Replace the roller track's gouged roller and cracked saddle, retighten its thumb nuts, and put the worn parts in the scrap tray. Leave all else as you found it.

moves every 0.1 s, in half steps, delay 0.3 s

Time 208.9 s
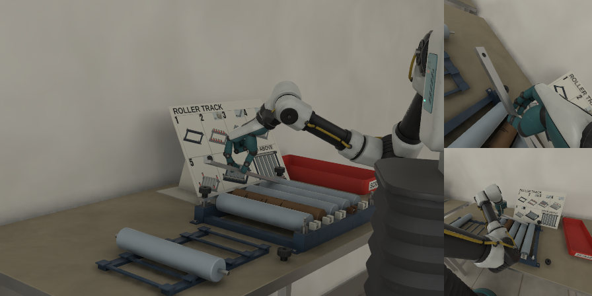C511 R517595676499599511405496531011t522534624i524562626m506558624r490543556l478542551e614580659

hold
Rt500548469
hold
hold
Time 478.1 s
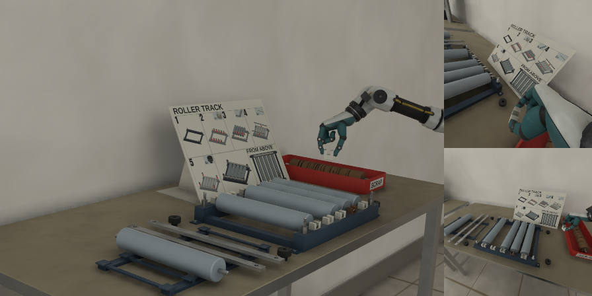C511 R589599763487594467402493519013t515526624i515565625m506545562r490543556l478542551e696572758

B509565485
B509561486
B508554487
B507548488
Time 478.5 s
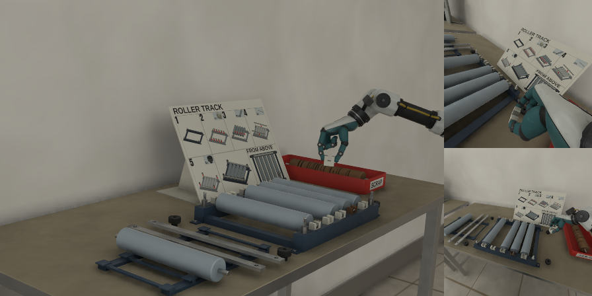C511 R586599740486594468403493524013t515526624i515565625m506545562r490543556l478542551e693571730

B505540491
B504533493
B503523495
B502513496
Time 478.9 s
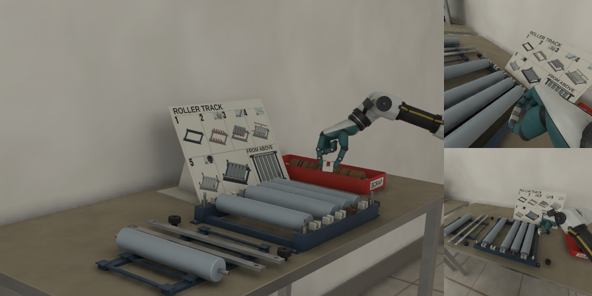C511 R582599722484594469404493527013t515526624i515565625m506545562r490543556l478542551e689571708

hold
hold
hold
hold
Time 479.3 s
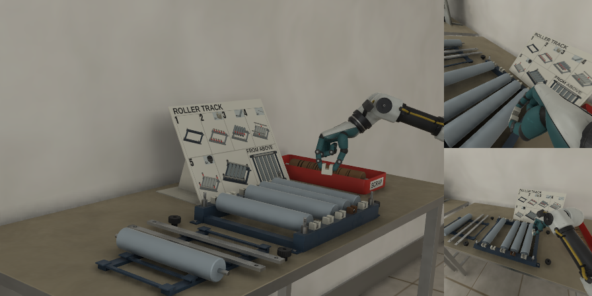C511 R580599713484594469405493529013t515526624i515565625m506545562r490543556l478542551e687571697

hold
hold
hold
hold
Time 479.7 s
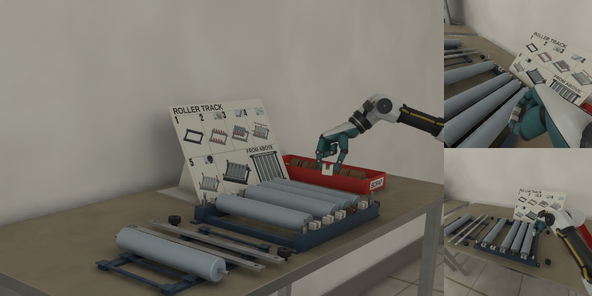C511 R581599715484594469405493529013t515526624i515565625m506545562r490543556l478542551e687571697

hold
hold
hold
R506498509500498500500
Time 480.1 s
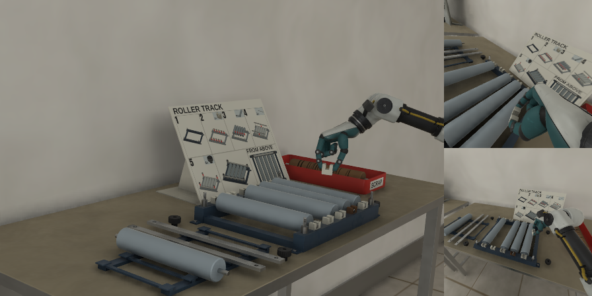C511 R581599714484594469405493529013t515526624i515565625m506545562r490543556l478542551e687572697

R517500524500496500500
R529504546500494500500
R538506558500492500500
R542508563500490500500
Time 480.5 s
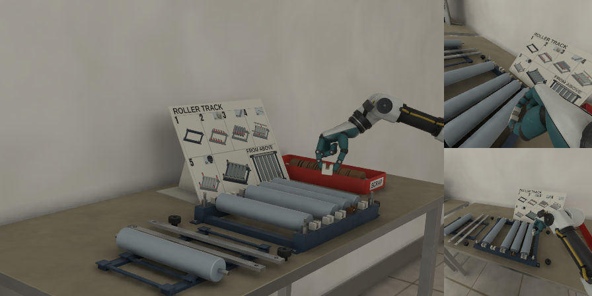C511 R581599714484594469404493529013t515526624i515565625m506545562r490543556l478542551e687571698

R542506563500490500500
R542508565500490500500
R540508566502490499500
R540512564502490499500
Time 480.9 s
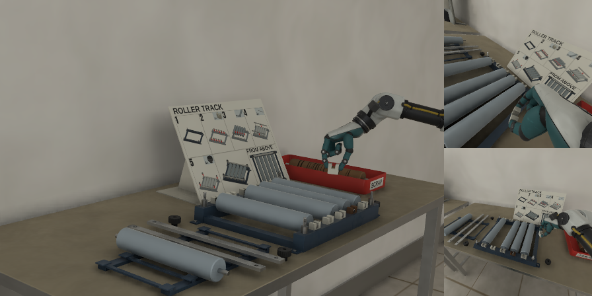C511 R587601725485594468403493524013t515526624i515565625m506545562r490543556l478542551e693562705

R535518555502490499500
R525532541500492500500
R517546526
R507564511
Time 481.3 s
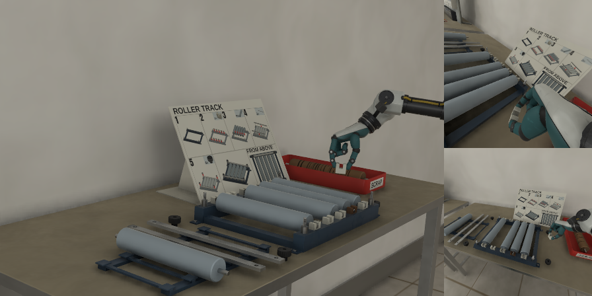C511 R595603737488594467402493517013t515526624i515565625m506545562r490543556l478542551e694555709

R504570501
R499562496
R501546498
R499528498
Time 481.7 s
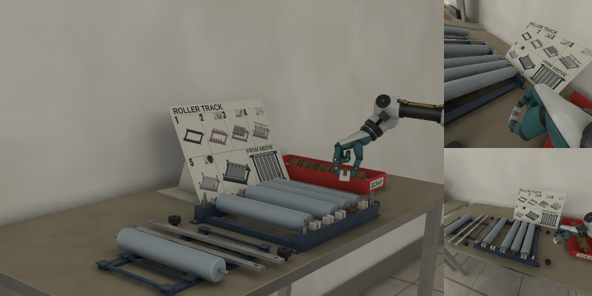C511 R599612744489594467401493514013t515526624i515565625m506545562r490543556l478542551e690558708

R501518498
R499512498
R501510496
R499506496
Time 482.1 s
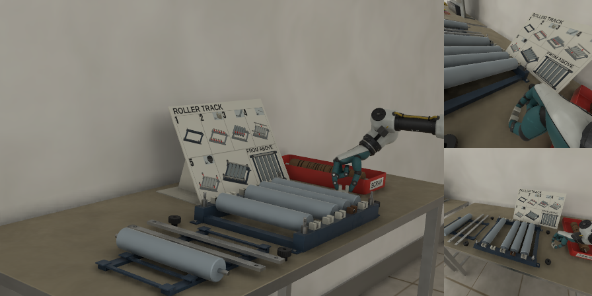C511 R599622744489594467401493514013t515526624i515565625m506545562r490543556l478542551e686563704

hold
hold
hold
Rt501521494
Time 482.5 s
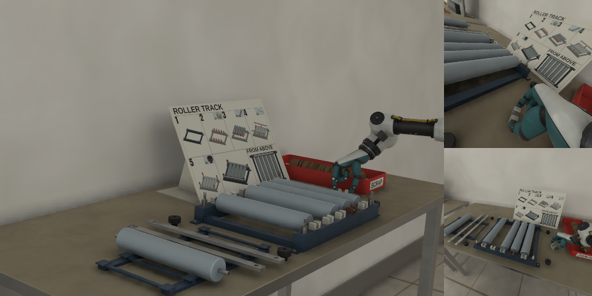C511 R599625744489594467401493514013t515526624i515565625m506545562r490543556l478542551e684564703

hold
hold
R503496495
hold
hold
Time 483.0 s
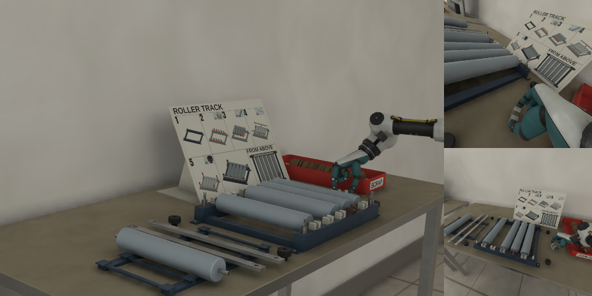C511 R599625744489594467401493514013t515526624i515565625m506545562r490543556l478542551e684564703

hold
Rt501516496i502485496
Rt500505499i501495499
Rt500499500i500501500
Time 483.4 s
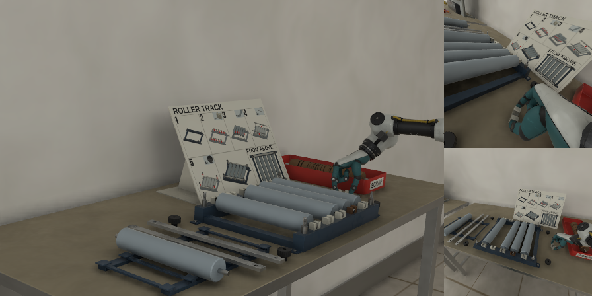C511 R599625744489594467401493514013t515526624i515565625m506545562r490543556l478542551e684564703

Rt500497500i500503500
Rt500495500i500504500
Rt500491500i500510500m500499505r500498504l501498503
Rt500494500i500508500m500499506r500499503l500499503
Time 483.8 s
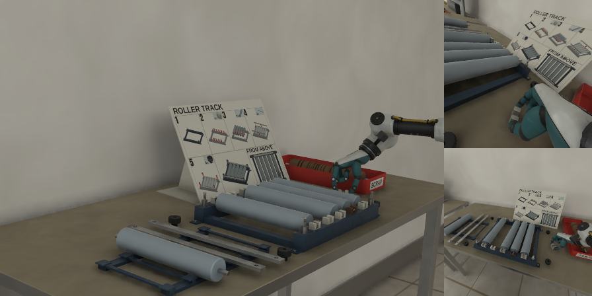C511 R599625744489594467401493514016t514525624i515567626m506545562r490543556l478542551e684564703

Ri500504500m500501507r500498507l500499504
Rm500500506r500500504l500499502
Rm500500505r500500504l501497504
Rm500499504r500500502l501499504
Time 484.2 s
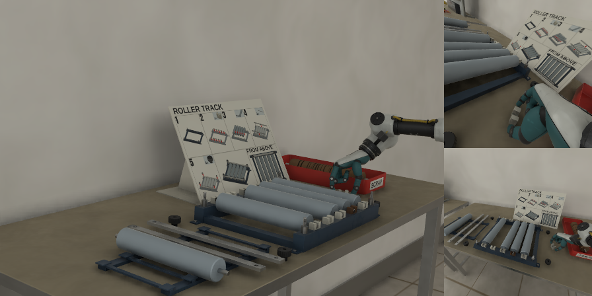C511 R599625744489594467401493514027t514518624i515576626m506544567r490542559l478541554e684564703

Rm500500502r500500502
R499494498m500500501
R499482498r500499501l500500501
R501468498r500499501
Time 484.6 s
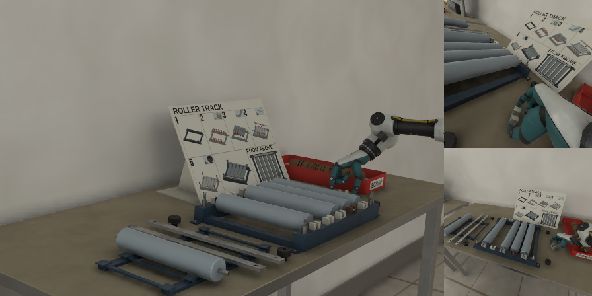C511 R599625744489594467401493514027t514517624i515576626m506544574r490541564l479539558e684564703

R501458498
R501456498r500500501
R501456498
R501460496
